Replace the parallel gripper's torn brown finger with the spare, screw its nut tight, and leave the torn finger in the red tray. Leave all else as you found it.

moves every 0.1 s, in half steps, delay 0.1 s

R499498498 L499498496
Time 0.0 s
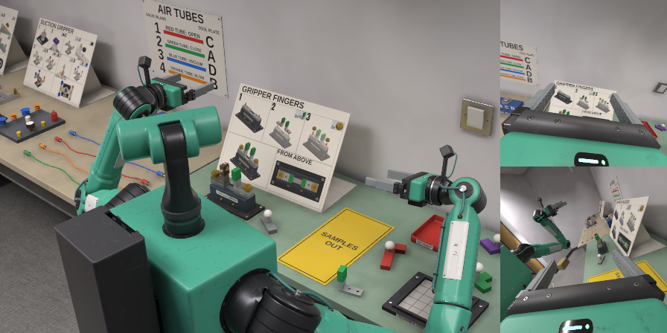C530 R562715603419507558557532576110e577765501 L453674670565507576576499435110e377750649

E491501
E469504
R501498496 E437508
E404511
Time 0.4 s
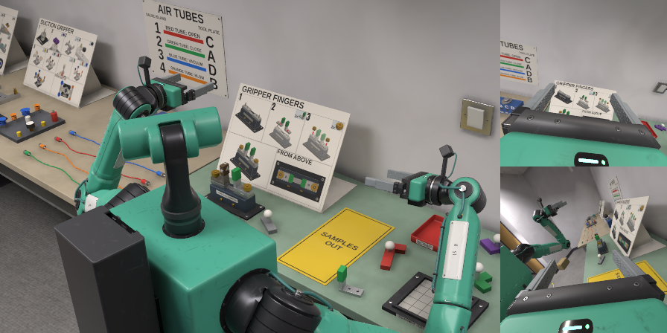C530 R562715603419507558557532576110e577765501 L453674670565507576576499435110e377750649

E377514
E360516
E356517
E366516
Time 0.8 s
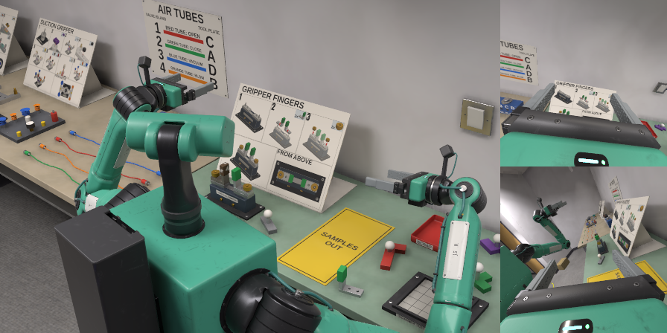C530 R562715603419507558557532576110e577765501 L453674670565507576576499435110e377750649

E388514
E420510
hold
hold
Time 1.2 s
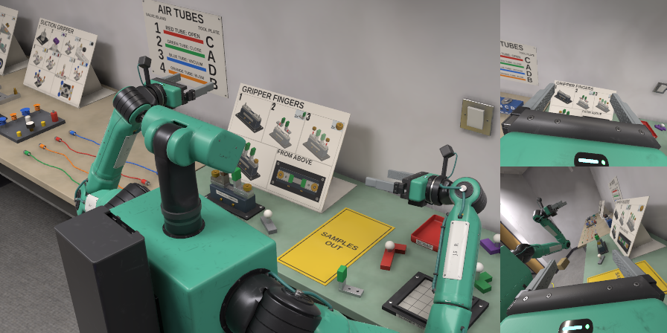C530 R562715603419507558557532576110e577765501 L453674670565507576576499435110e377750649

hold
hold
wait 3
B500502500
B499508500
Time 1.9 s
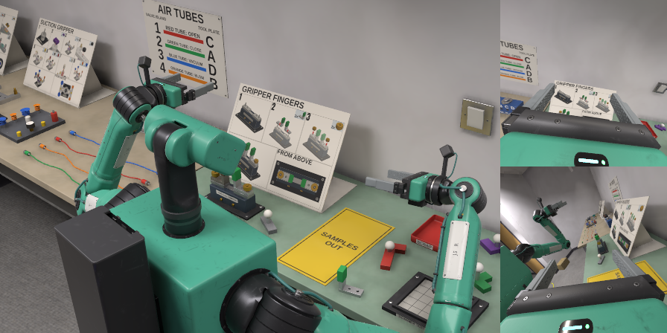C530 R562715603419507558557532576110e577765501 L453674670565507576576499435110e377750649

L499498499 B498518500
B496530500
B495540500
B494549500
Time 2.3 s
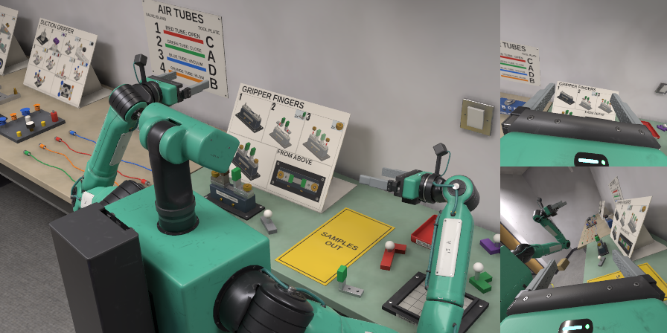C530 R557715607419507558557532576110e572765506 L449674675565507576576499435110e372750654

B493556500
B492561499
B492564499
B492566500
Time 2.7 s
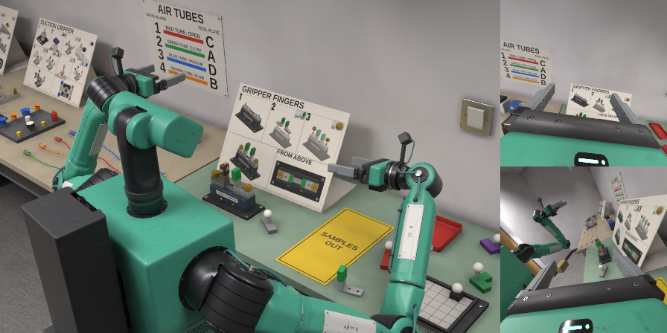C530 R540715624419507559557532575110e554765522 L431674691565507576576499435110e355750670

B492566500
B492563500
B492558500
B493552500
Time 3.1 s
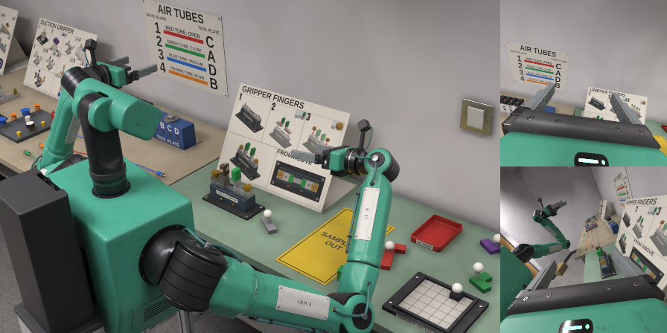C530 R519715643419507559558532575110e534765541 L410675711565507576576499435110e334750690

B495544500
B496535500
B497524500
B498513500
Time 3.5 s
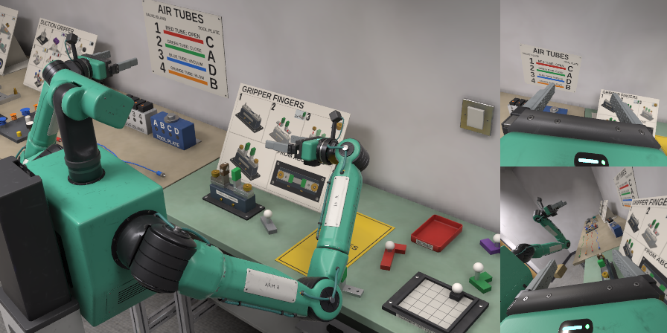C530 R504715657419507559558532575110e519765554 L396675725565507576576499435110e320750703

R501498493
hold
hold
hold
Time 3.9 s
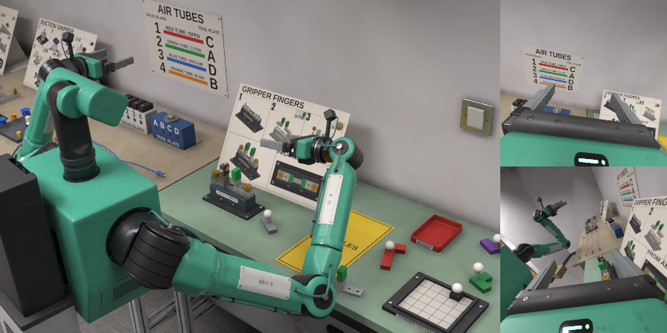C530 R502715658419507559558532575110e517765557 L394674726565507576576499435110e317749705

hold
hold
hold
hold
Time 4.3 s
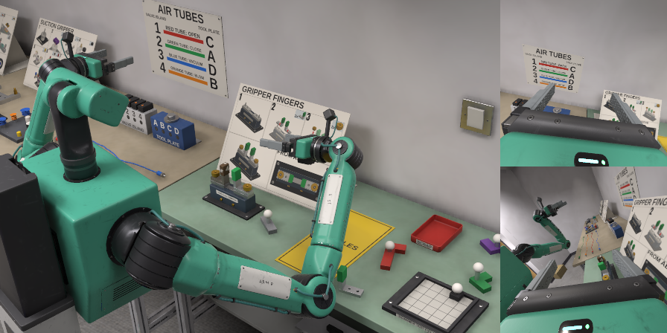C530 R502715659419507559558532575110e517765557 L393675727565507576576499435110e317750705

hold
hold
R497508500493512493460 L522520488496508513460
R497518503484522485460 L544542478494516527460
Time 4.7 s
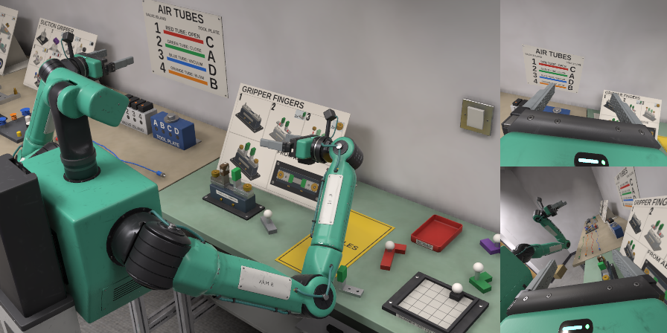C530 R502716659420508559558532575108e517765557 L394675726565508575576499435109e317750705

R499522501481526482460 L551550474493520531460
R499522501478528483460 L548550474493520531460
R499522501478528483466 L550550475493520531471
R499522501481526482500 L550550475493520531500
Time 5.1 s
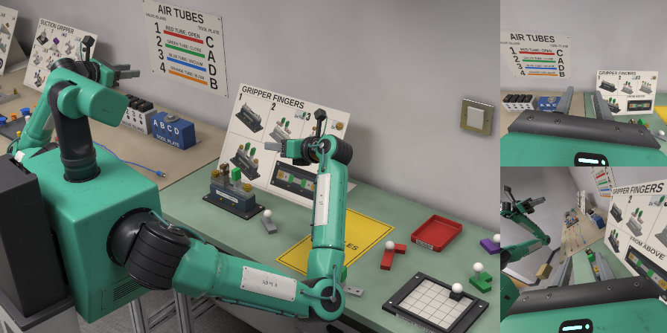C530 R501721660435528571576533556036e521762550 L405686721571528564564512424033e313744706

R499522501481526482500 L548550474490522532500
R500520500481526482500 L546548474491520530500
R500518497484522485500 L539538478493516526500
R500514497487518488500 L530530482495514520500
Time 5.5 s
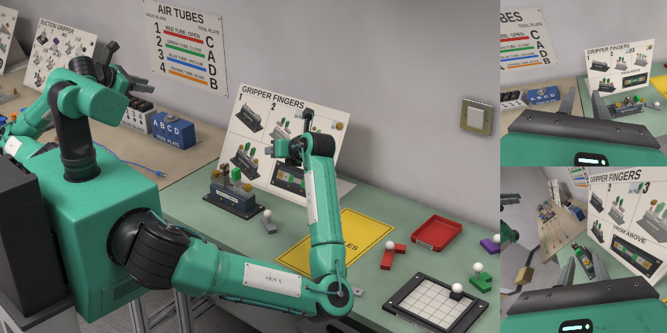C530 R501726661454546576589529536034e525757545 L416697717571548552548520415033e308730707

R499512499487516491500 L526526483497514519500e451378482
R500510500488516489500 L523526486495512517500e437324456
R501508496490514491500 L521522486496510516500e451306444
R500510494491514492500 L523520483495510514500e487338455
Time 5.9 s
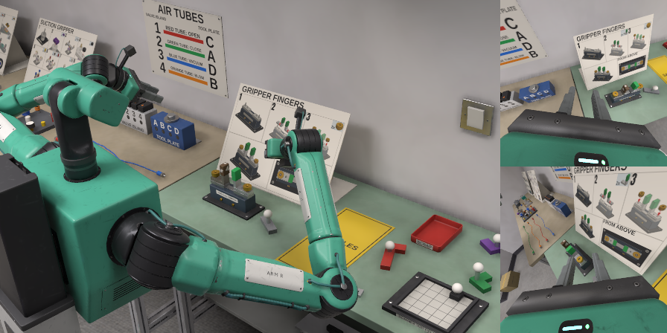C530 R501729661468556576594524522034e527753545 L422704714568560543537523410033e297703703

R500510497490514491500 L525520485495510514500e514384475
R501514499485516489500 L530528484497514519500e536404490
R500516500482522487500 L540540480496518526500e560406503
R500518497481526482500 L546546474493520529500
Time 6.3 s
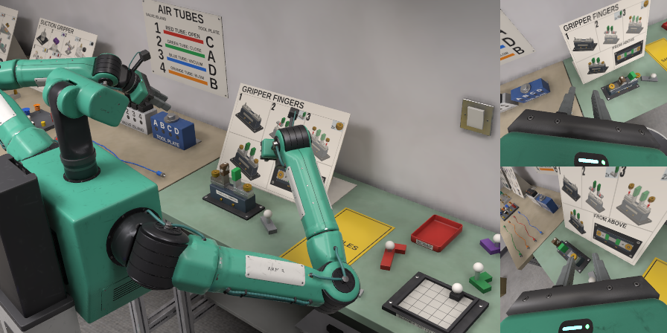C530 R501732661481565574598519509034e529750546 L427711711562570536526524407033e299674696

R500520494479528481500 L547546472491522530500
R500518494481528482500 L547546472491522530500
R500518494479526484500 L547546472491520530500
R500514494484520488500 L546546474493520531500
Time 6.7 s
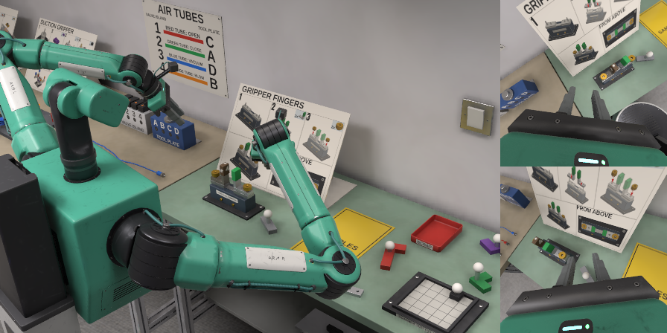C530 R502736661505576565599505486034e530744551 L437722706548585522506522403033e317656698

L544546473493522531500
R500498497 L543546474491522530500
L543544474491520530500e611494520
Re497506503 L541546475491520530500e608518530
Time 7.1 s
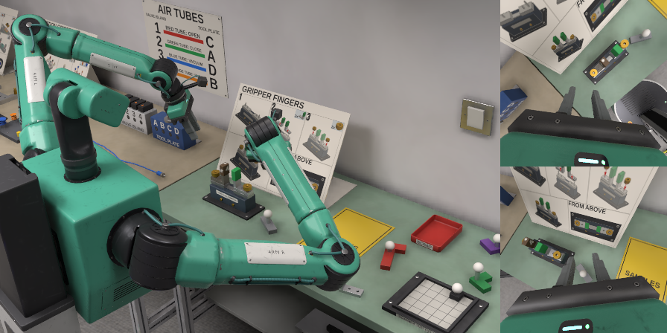C530 R502737660512579560598500480034e530741555 L447732701529595511486515402033e340647700

L540546477491520530500e602540539
L534548490491520530500e592556541
L526552504493522531500e587560536
L515540508495536523500e562548524
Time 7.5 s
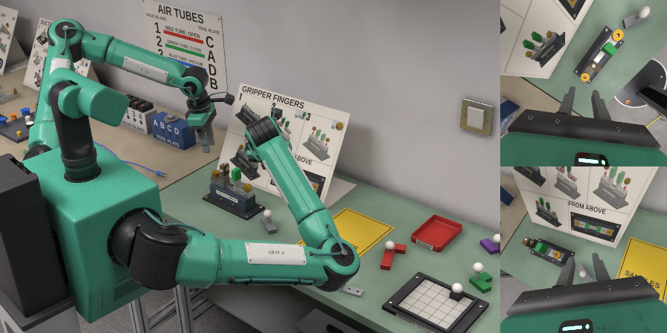C530 R502738660512579560598500480034e530741555 L455743699507600502469504405033e362653708

L506516503499560510500e526530516
L499500499501556501500
L497498497501528499500
hold
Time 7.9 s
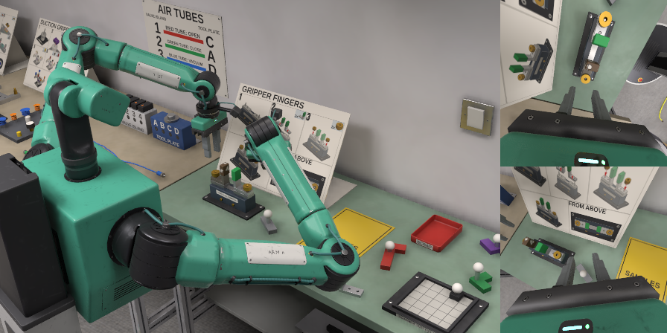C530 R501737660512579560598500480034e530741555 L456747700500600500438500421033e369661711

hold
hold
hold
L497496497
R496498496 L497494497
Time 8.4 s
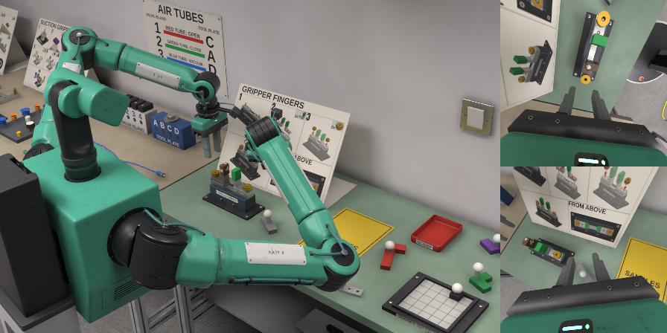C530 R502737660512579560598500480034e530741555 L456747700500600500438500422033e369661712

L497496497
L498498496
R500498497
hold
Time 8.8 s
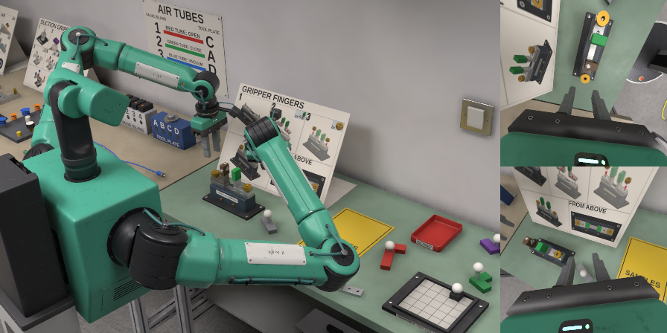C530 R501737660512579560598500480034e530741555 L456747700500600500438500422033e368661711

hold
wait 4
L503522494
L505546491
L505554491
